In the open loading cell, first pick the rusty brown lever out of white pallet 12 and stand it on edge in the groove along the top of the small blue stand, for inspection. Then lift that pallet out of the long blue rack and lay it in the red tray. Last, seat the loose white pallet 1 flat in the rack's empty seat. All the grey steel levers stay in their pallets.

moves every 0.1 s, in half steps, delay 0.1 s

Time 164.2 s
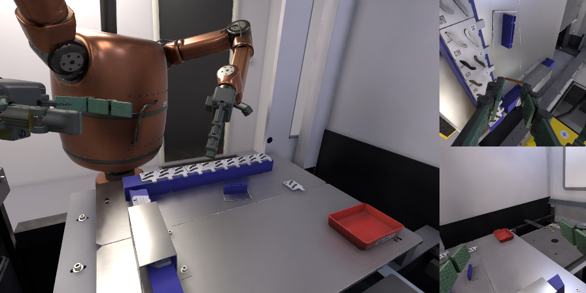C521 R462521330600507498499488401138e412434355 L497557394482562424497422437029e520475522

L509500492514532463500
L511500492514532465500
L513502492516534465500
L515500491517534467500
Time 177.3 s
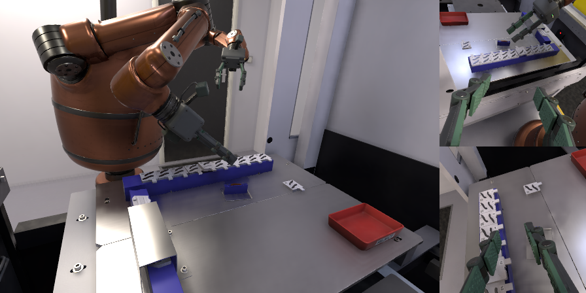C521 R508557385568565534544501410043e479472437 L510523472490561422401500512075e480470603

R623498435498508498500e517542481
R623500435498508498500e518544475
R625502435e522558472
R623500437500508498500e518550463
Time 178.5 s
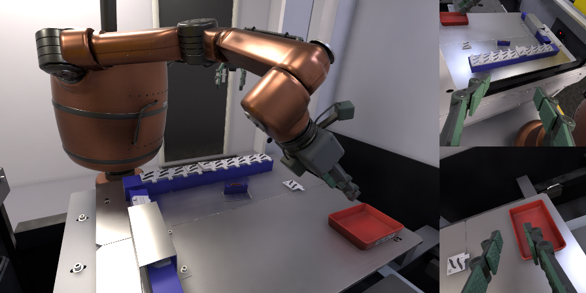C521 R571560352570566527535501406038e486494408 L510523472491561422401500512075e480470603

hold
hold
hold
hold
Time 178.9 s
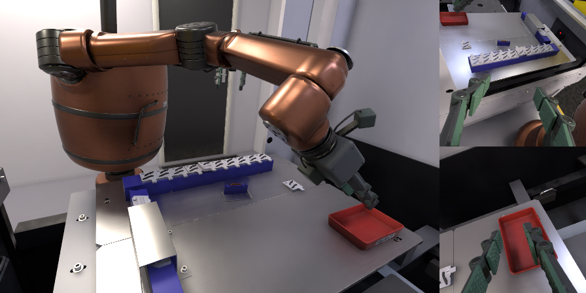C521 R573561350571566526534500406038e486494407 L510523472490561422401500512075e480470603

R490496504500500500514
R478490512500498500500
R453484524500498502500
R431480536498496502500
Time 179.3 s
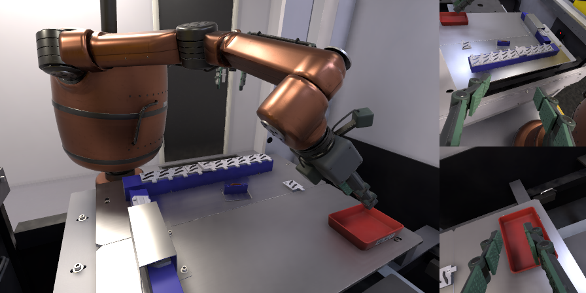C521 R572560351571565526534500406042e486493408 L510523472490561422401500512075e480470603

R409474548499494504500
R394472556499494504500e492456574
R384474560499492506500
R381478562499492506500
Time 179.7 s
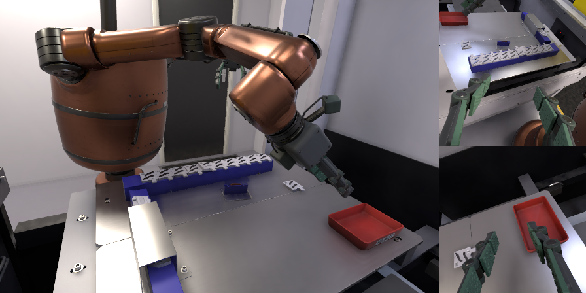C521 R560557358570566526536499407052e485488419 L510523472490561422401500512075e480470603

R379482563499492506500
R379484563499492506500
R379486563499492506500e484474560
R376488561499492506500e483476554
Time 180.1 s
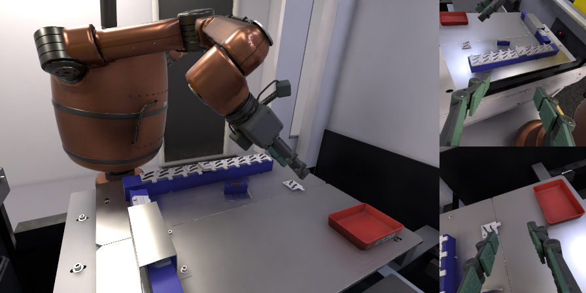C521 R540553368568568527538499408052e483482432 L510523472490561422401500512075e480470603

R379492563501492506500e482480552
R377498563501492508500e484490549
R379502563499492506500e480474540
R379506563499490506500e479462534
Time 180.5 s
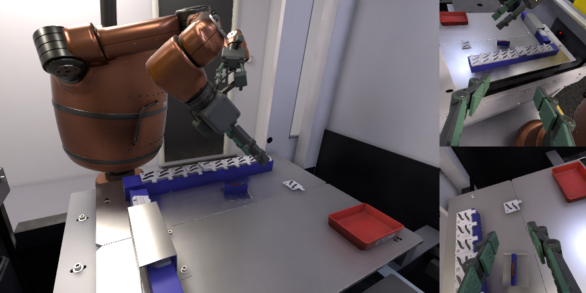C521 R520552378565570529541499409052e480479442 L510523472490561422401500512075e480471603

R380514560499490506500e482464525
R386524558e486466511
R405536548501494506500e492478503
R427544538501494504500
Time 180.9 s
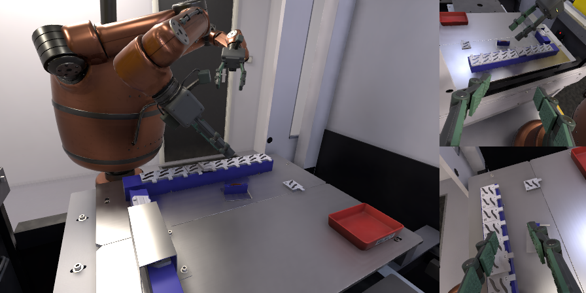C521 R501554388562572530545499411052e477474447 L510523472490561422401500512075e480471603

R455542524
R476536512
R490522504
hold
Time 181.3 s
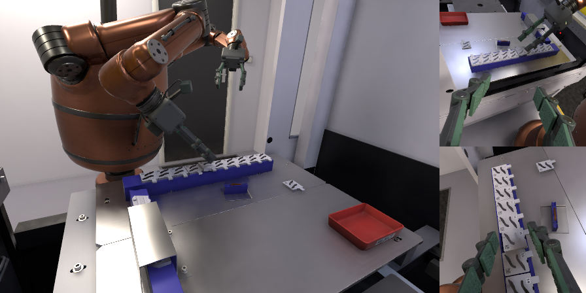C521 R491560393561573532547499412052e477474446 L510523472490561422401500512075e480471603

R498504500500500502500
hold
hold
hold
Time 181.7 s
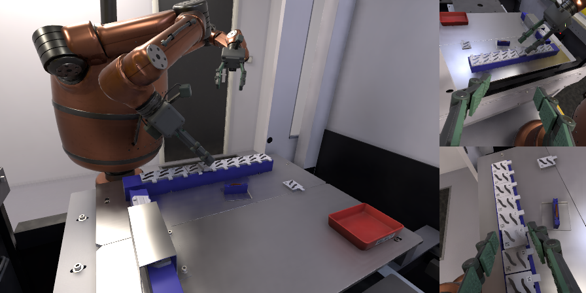C521 R491562393560573532547500412052e478475446 L510523472490561422401500512075e480471603

R498510500500498502500
R498520500
R498526500
R500522500498500502500
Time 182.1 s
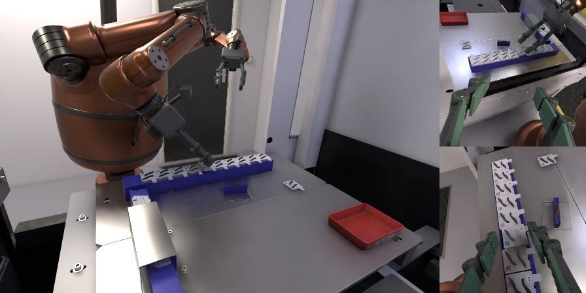C521 R491563393559574532548500412052e478476445 L510523472490561422401500512075e480471603

R500514500
hold
R500502500500500500500
hold
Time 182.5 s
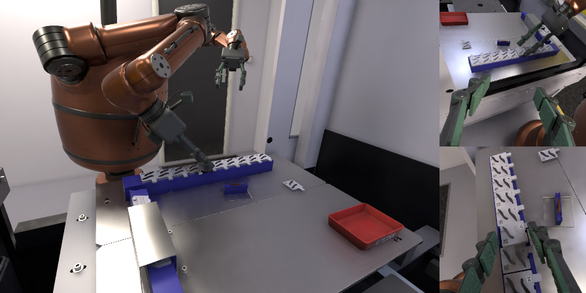C521 R491566393558575532548500412052e478478445 L510523472490561422401500512075e480471603

R500500498500500500486
hold
R498498500500500500500
hold
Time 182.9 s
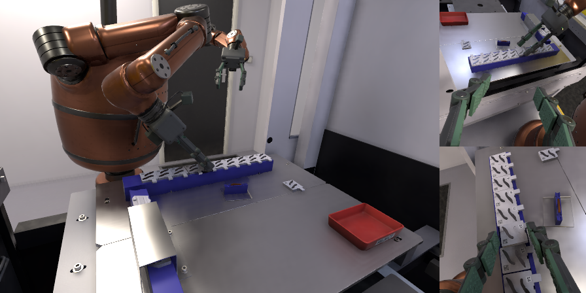C521 R491566393558575532548500412046e479478445 L510523472490561422401500512075e480471603

hold
hold
R500500498500500500494
hold
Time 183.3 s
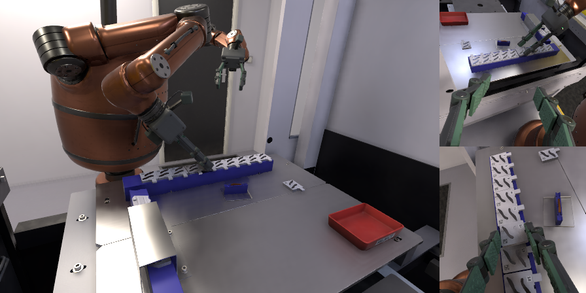C521 R491566393558575532548500412043e478478445 L510523472490561422401500512075e480471603

hold
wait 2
R500494500
R500488500
R500476500
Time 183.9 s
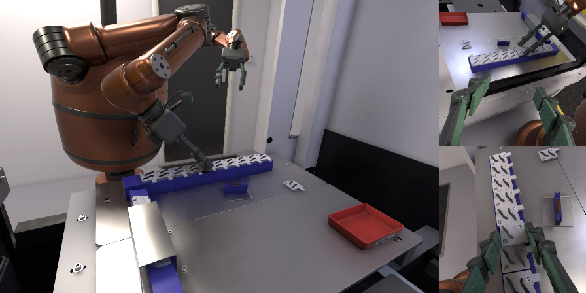C521 R491566393558575532548500412042e479478445 L510523472490561422401500512075e480471603

R498468500
R498468500
R498474500
hold
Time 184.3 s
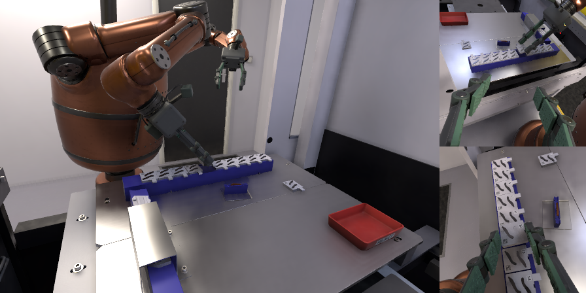C521 R491562393558575532548500412042e477475447 L510523472490561422401500512075e480471603

R500494500
R500498500
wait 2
R506498497
R513498492
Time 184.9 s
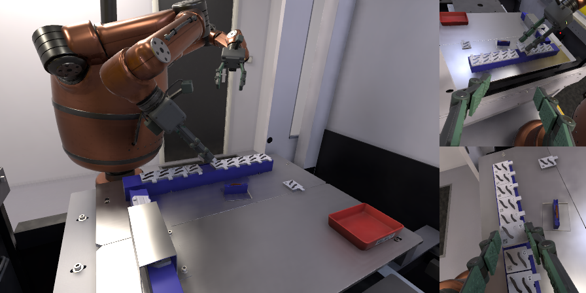C521 R491560393558575532548500412042e477474447 L510523472490561422401500512075e480471603

R528496485502502498500
R543496477
R561494467501504496500
R578492459501504496500
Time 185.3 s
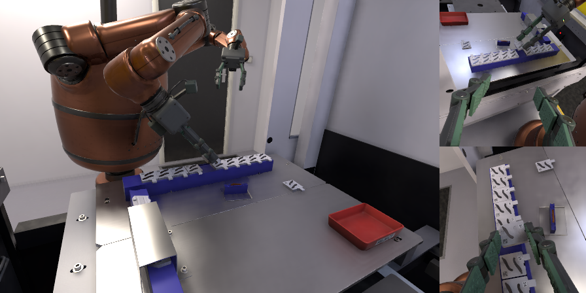C521 R494559391559574532547501412042e477474446 L510523472490561422401500512075e480471603

R593492452501506496500
R603492448501506496500e509496468
R607494446501506494500
R608494443501508494500
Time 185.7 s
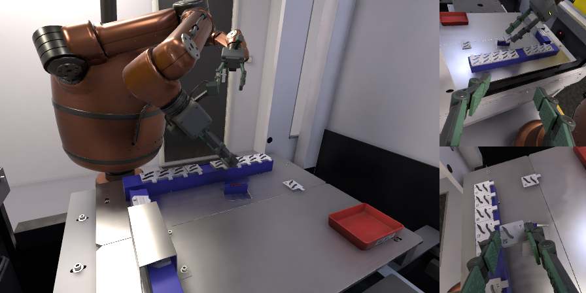C521 R509558384561573532546501411042e479474441 L510523472490561422401500512075e480471603

R608496443501508494500e517528467
R610496443501508494500e519540468
R610498443501508494500
R610498443501508494500e518544463
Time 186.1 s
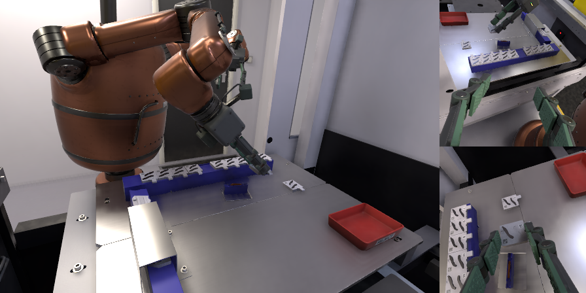C521 R526558375563571531543501410042e481477435 L510523472491561422401500512075e480471603

R610500443501508494500e519550456 Le500504500
R610502443501508494500
R610504445501506494500
R610504443501508492500
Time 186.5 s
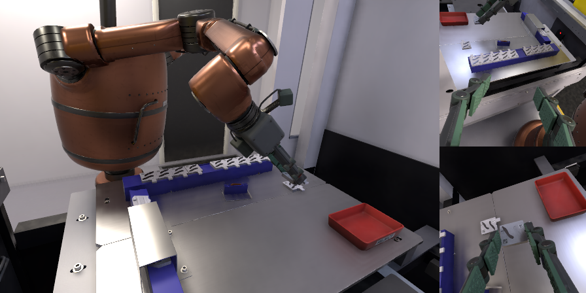C521 R545558365566569529540501408042e484485427 L510523472491561422401500512075e480470603

R608506443
R606510444501508492500
R603518446501508492500
R593522452
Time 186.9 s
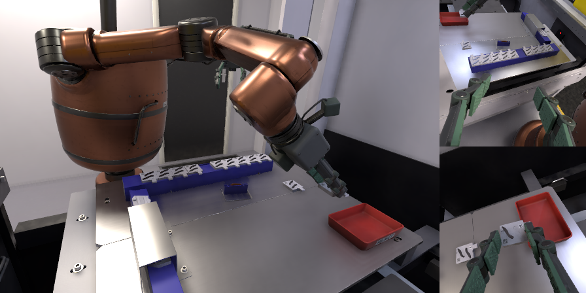C521 R565559355569567528537501407042e486492412 L510523472491561422401500512075e480470603

R574528459499506494500
R556530470499506496500
R535530480e496522466
R521524490
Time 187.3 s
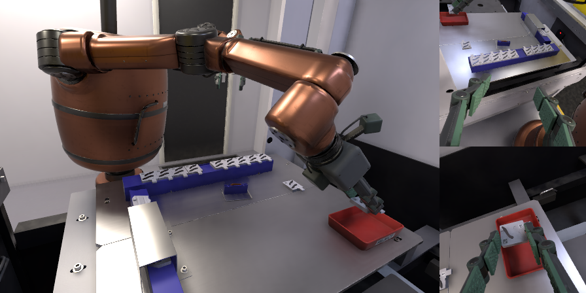C521 R576563349571566526535500406042e486497403 L510523472491561422401500512075e480470603

R507514495
R500506498500500498500
R500502500
hold
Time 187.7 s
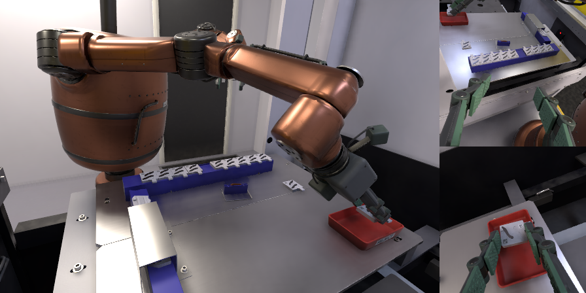C521 R579567348572565525533500406042e485499401 L510523472490561422401500512075e480470603

hold
hold
R498512500
R498524500500498502500
R498540500
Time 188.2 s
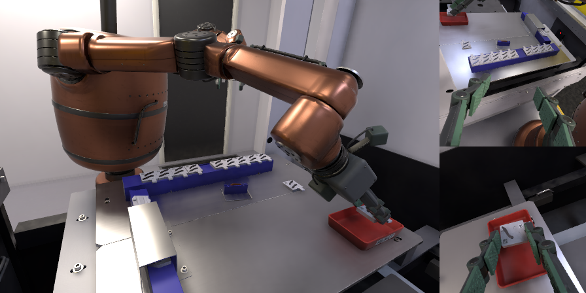C521 R579567348572565525533500406042e485499401 L510523472490561422401500512075e480470603

R498544498
R498540498
R498526500
R498514500
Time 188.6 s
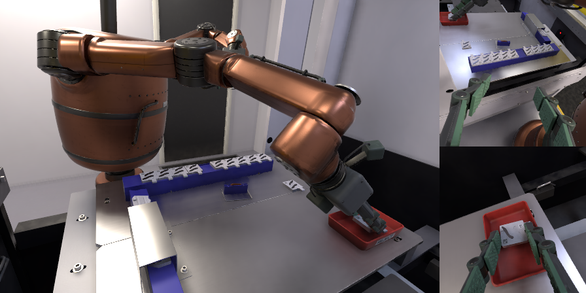C521 R579574348571565526534500406042e485504399 L510523472490561422401500512075e480470603

R498506500500500500514
R500502500500500500505
hold
hold
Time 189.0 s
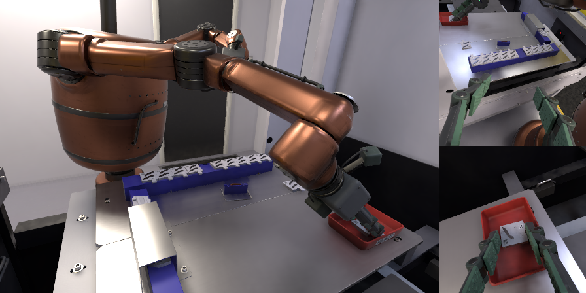C521 R579576348571565526534500406047e485505399 L510523472490561422401500512075e480470603

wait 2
R498486500
R498472500
R498442502
R493422509
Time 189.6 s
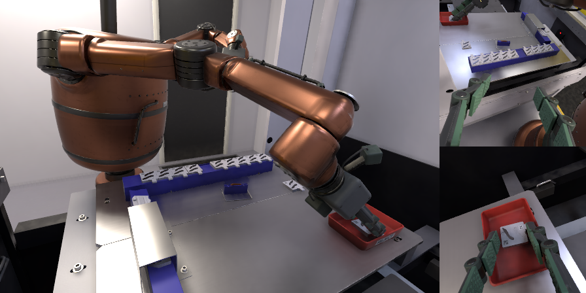C521 R579574348571565526534500406048e485504399 L510523472490561422401500512075e480470603

R476418538500498500500
R453430571498496500505e504432597
R434454602500492500500
R424474618500490500500
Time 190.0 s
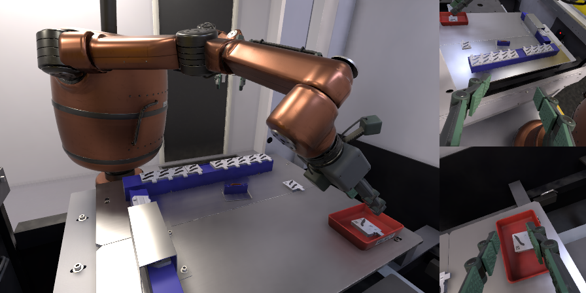C521 R576562352571565526535500406048e486496407 L510523472490561422401500512075e480470603

R419492623500490502500
R419504621500490502500
R422520616500490502500
R427536609500490502500
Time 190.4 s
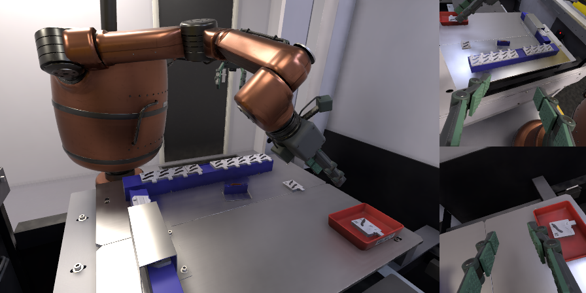C521 R562559374570565529539499408053e484488434 L510523472490561422401500512075e480470603

R443556586500490502500e487514565
R461566559
R479560532
R488546514
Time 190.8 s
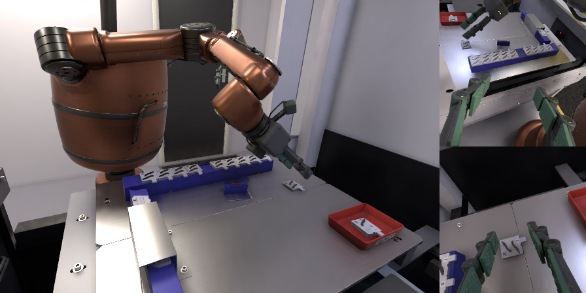C521 R553566387569565532543499410053e482490443 L510523472490561422401500512075e480470603

R495526505
hold
hold
R500500500
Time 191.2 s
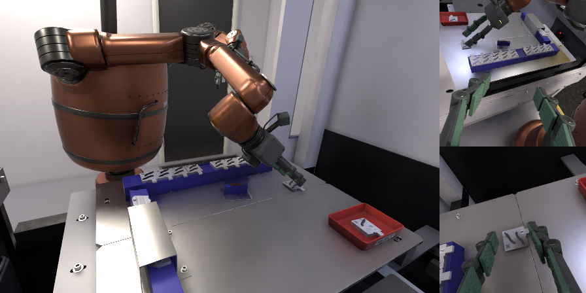C521 R552572389568565533544499410053e482493443 L510523472490561422401500512075e480470603

hold
hold
R500510498502498500500
R500522498502496500500
R498528498
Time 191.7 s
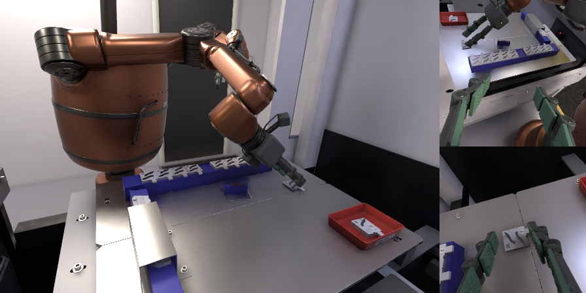C521 R552573389568565533544500410053e482493443 L510523472490561422401500512075e480470603

R500524500
R498514500
hold
hold
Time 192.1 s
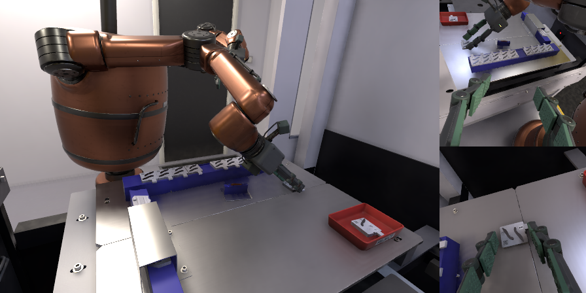C521 R552576389568565534545500411053e483496441 L510523472490561422401500512075e480470603

hold
R500498500500500500485
hold
hold
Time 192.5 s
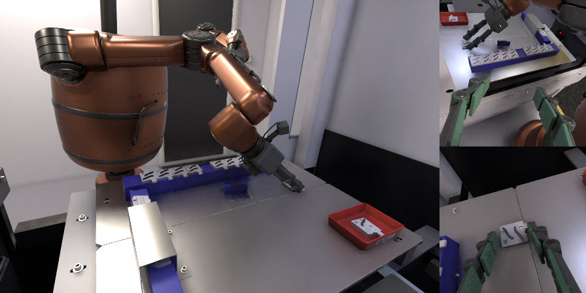C521 R552577389568565534545500411049e483496441 L510523472490561422401500512075e480470603

hold
hold
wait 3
R500494500
R500488500
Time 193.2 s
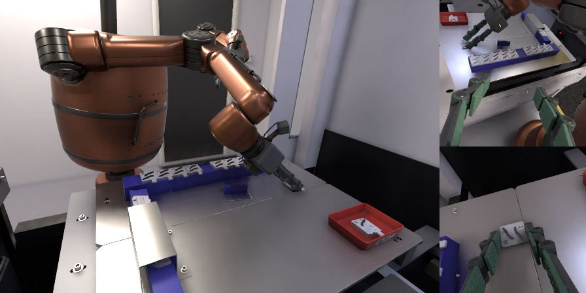C521 R552577389568565534545500411043e483496441 L510523472490561422401500512075e480470603

R500476500
R498468498
R498468498
R498474498
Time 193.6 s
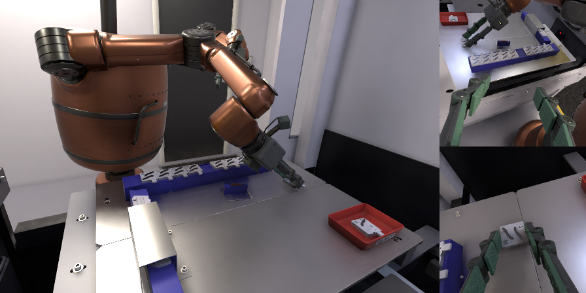C521 R552573389568565534545500411043e483494442 L510523472490561422401500512075e480470603

hold
R500494500
hold
hold
R494494501
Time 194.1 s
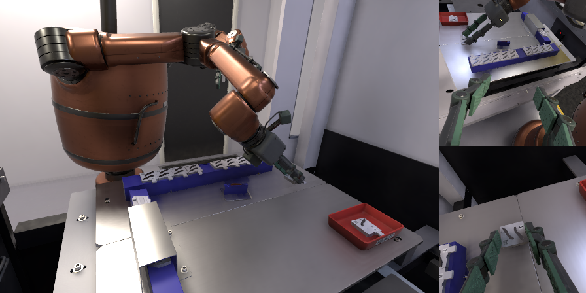C521 R552570389568565534545500411043e483493442 L510523472490561422401500512075e480470603

R488486500
R474472502
R460460503
R440450504500500502500
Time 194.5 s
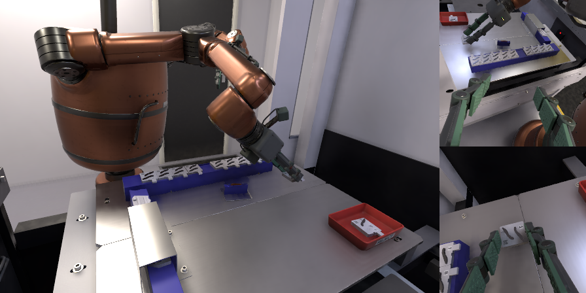C521 R550568389568565534545500411043e482492443 L510523472490561422401500512075e480470603

R422448505499500504500e484460527
R404452508
R394460510499498504500
R388470511499498504500
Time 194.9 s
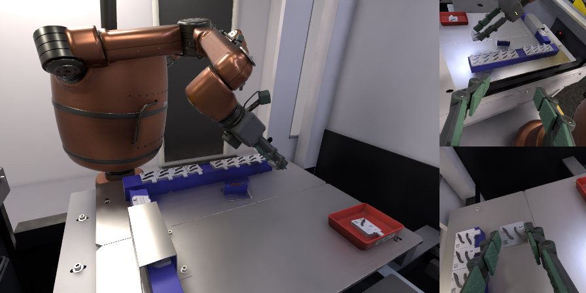C521 R537560390567566533544500410043e480486448 L510523472490561422401500512075e480470603

R386478509499498506500e486466514
R384486509499498506500e488454500
R382492510499498506500e490456500
R382498510e492454491
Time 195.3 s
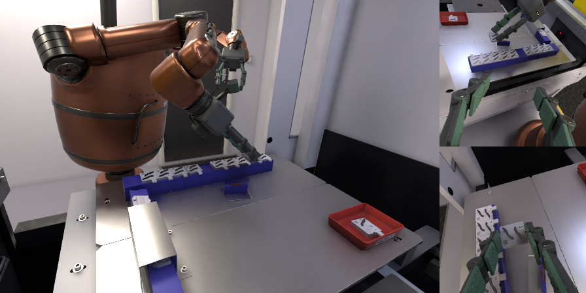C521 R518556392566568532545499410043e477481451 L510523472490561422401500512075e480470603

R384506511499498506500e494458479
R390514510e502470475
R400522511499498506500e506492475
R420530507
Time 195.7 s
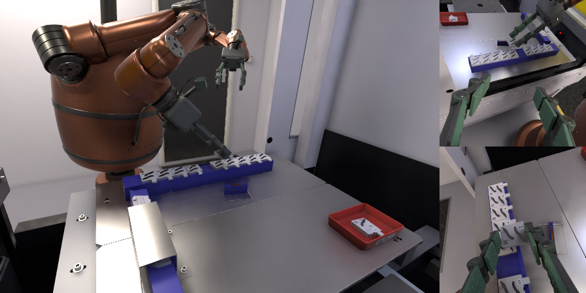C521 R500557393564570532545500411043e476474449 L510522472490561422401500512075e480470603

R442536506
R466534502500500502500
R482528501
hold
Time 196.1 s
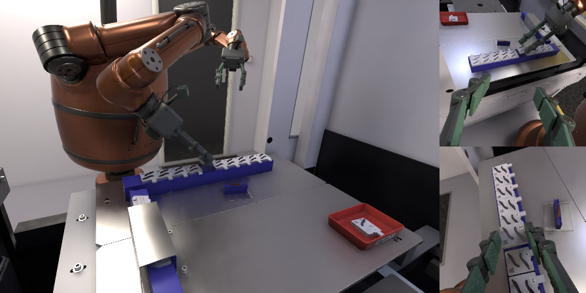C521 R490562394563571532545500411043e478476445 L510523472490561422401500512075e480470603

hold
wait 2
R500502500
R500504500498500502500
R500508502
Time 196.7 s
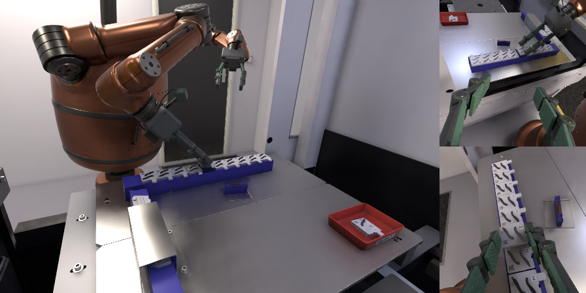C521 R490564394563571532545500411043e479477445 L510523472490561422401500512075e480470603

R500510502
R500508502500500500500
R502506500502500498500
R502504500503500493500
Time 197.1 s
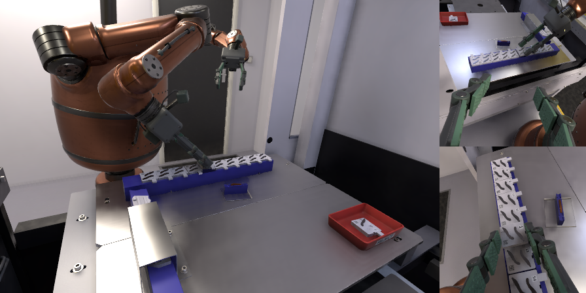C521 R490565395562572531545500411043e479478446 L510523472490561422401500512075e480470603

R502504500505500491500
R498506498506500489500
R496506499506500489500
hold
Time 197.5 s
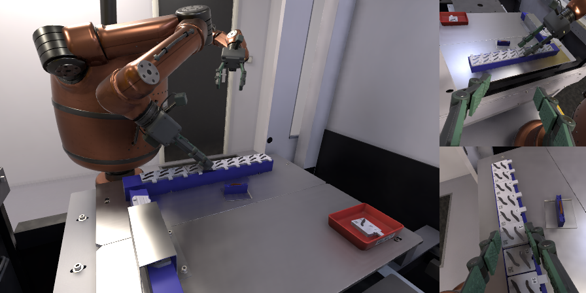C521 R490566395565569533545500411043e480479442 L510523472490561422401500512075e480470603

R498504498
hold
R500504500
R500504500
